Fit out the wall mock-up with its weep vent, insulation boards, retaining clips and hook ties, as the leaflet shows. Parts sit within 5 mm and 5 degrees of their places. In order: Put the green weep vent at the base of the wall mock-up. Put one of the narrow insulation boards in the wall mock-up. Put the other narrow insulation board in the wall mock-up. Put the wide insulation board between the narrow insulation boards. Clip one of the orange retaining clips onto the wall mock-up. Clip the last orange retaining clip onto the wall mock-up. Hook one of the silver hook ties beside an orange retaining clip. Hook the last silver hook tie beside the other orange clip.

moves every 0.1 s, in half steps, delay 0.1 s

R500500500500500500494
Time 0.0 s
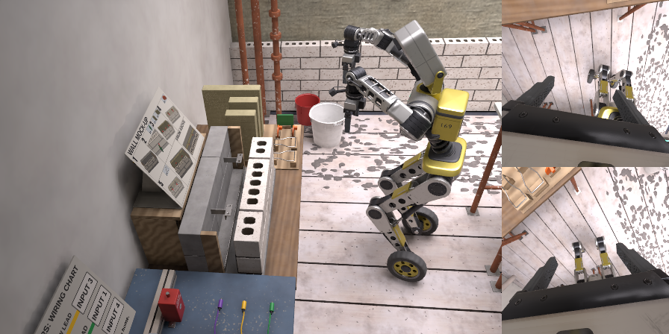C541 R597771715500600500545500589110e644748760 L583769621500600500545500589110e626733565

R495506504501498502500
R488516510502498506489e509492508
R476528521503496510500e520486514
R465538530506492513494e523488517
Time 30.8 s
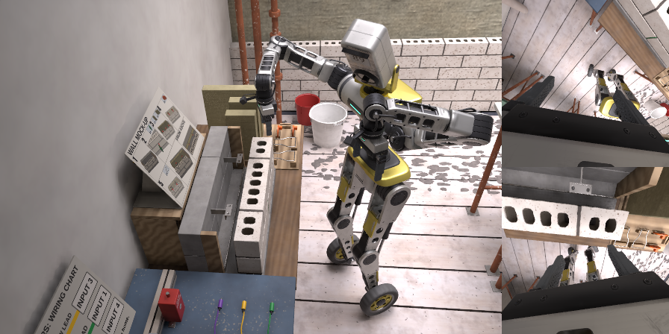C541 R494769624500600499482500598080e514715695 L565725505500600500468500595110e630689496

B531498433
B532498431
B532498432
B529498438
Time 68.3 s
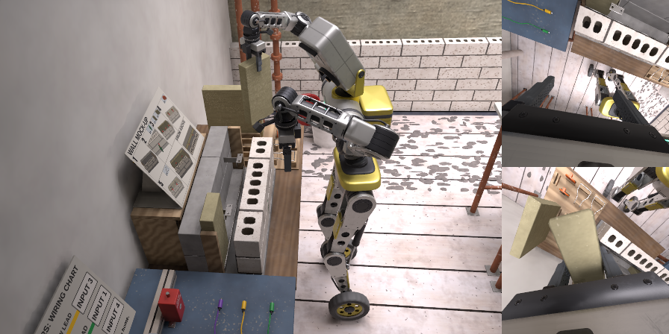C541 R488731679501600500567499426050e539703721 L512725522500600500500500600110e574690492

R500498469498474501500
R500498466498472501500e490486488
R500498463500472500500
R500498460500472500500
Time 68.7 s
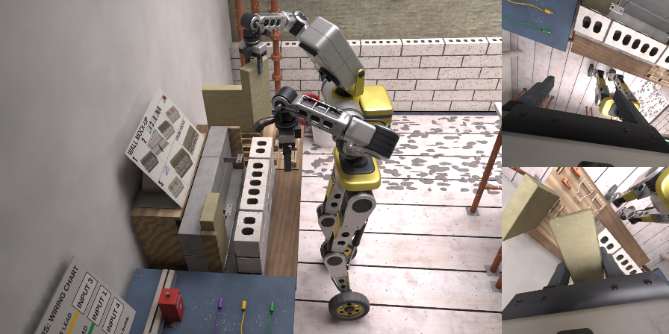C541 R487730672500600499581499441050e537701719 L512725522500600500501500600110e574689492

R498500460500472500500
R496498459500474500500
R492496454500474500500
R483498443500474500500
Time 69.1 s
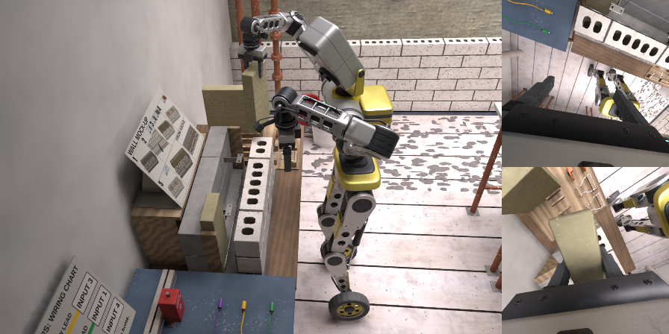C541 R487730661501600500592499462050e531698713 L512725522500600500500500600110e574689491

R474498435500474500500
R466500432500476500500e460482447
R461500433498480501500
R464500442498484501500
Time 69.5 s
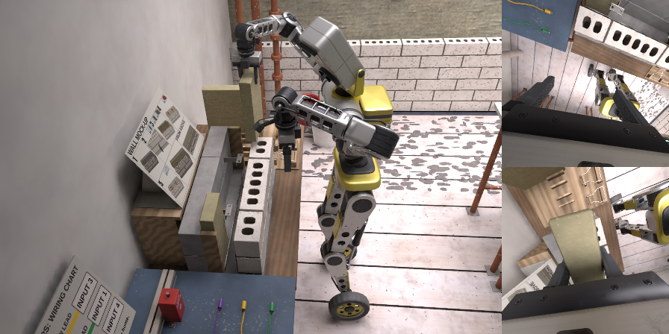C541 R481730648501600500597499477050e524696705 L512725522500600500500500600110e574689492

R467498449500486500500
R476500463500490500500
R485502473500492503500
hold
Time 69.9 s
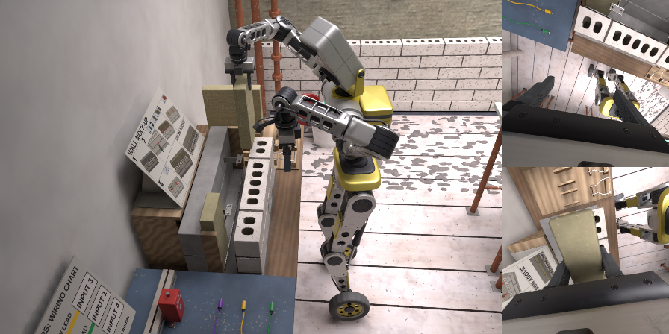C541 R474731637500600500599500488050e516694693 L512725522500600500500500600110e574689492

R499500498500500500500
R500498500
hold
hold
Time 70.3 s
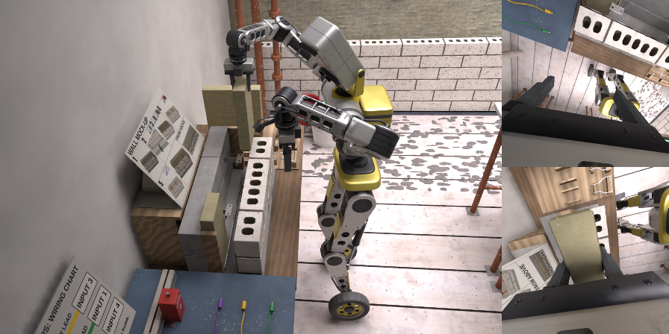C541 R474731637500600500599500488050e516694693 L512725522500600500500500600110e574689492

R494500500
R487500498
R480500496
R472502495
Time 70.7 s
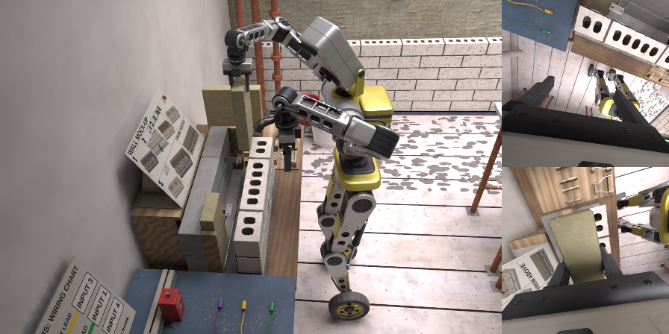C541 R472731636500600500599500488050e515695691 L512725522500600500500500600110e574689492

R468502496
R465502499
R464502501
R464502504501500502500
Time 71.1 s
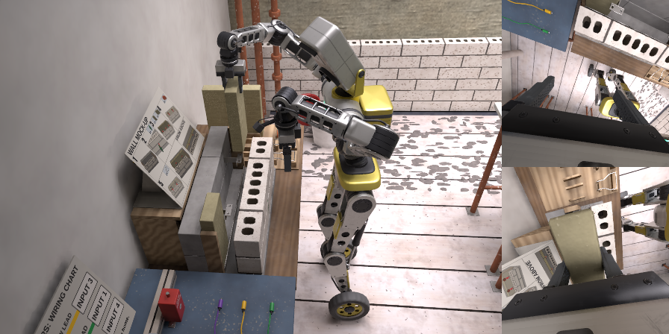C541 R464731636501600500599499488050e512696686 L512725522500600500500500600110e574689492

R465504506
R467506507
R475514505
R485520505
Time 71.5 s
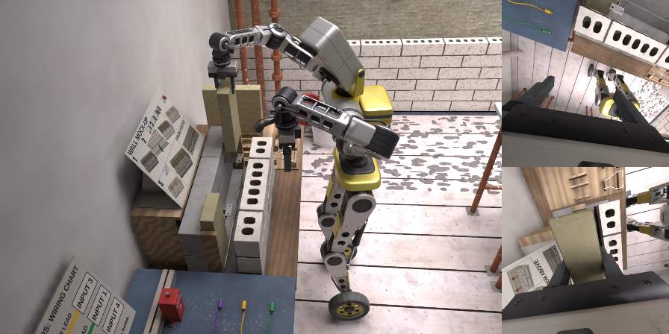C541 R457732637500600500599500488050e510697683 L512725522500600500500500600110e574689492

R494518502e501502504
R498510501
R501504502
hold
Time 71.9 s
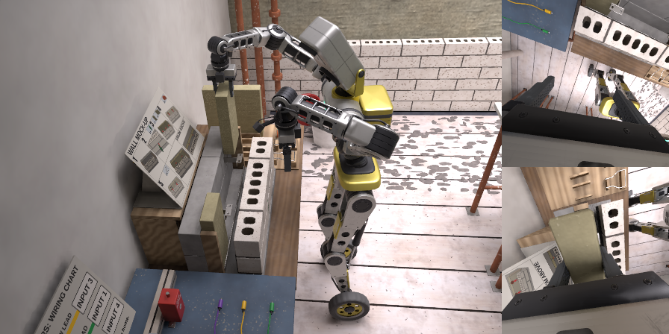C541 R456736638500600500599500488050e509698683 L512725522500600500500500600110e574689492

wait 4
R502498499
hold
hold
hold
R499506498
R496514498500500503500
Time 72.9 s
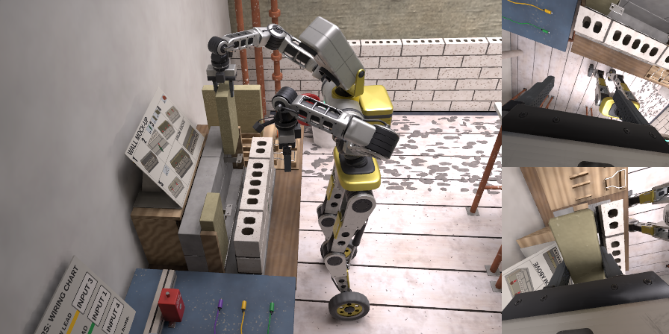C541 R456736638500600500599500488050e509698684 L512725522500600500500500600110e574689491

R497524500
R498532501
R498538501
R499542498
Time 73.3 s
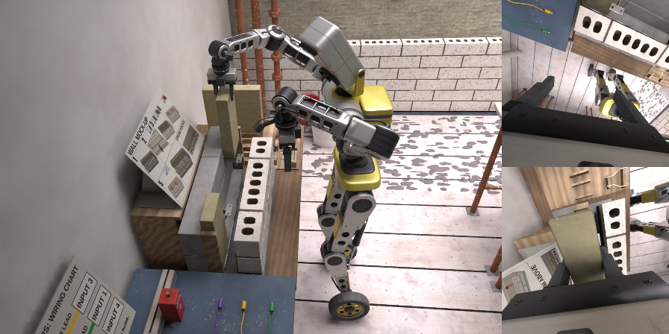C541 R456741637499600500599501488050e509700685 L512725522500600500500500600110e574689491

R500544500
R500544500
R500544500
R498544501
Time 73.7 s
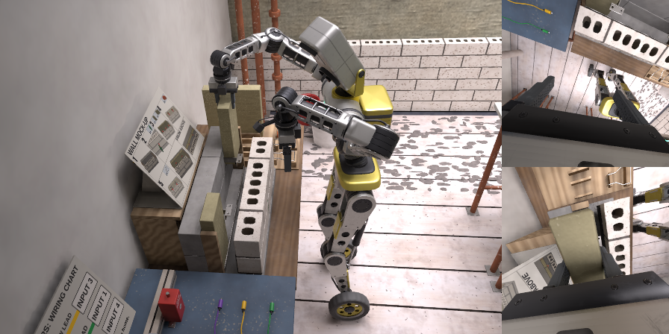C541 R456752637499600500599501487050e507705688 L512725522500600500500500600110e574689491

R498544501
R497544500
R499544498
R500542500
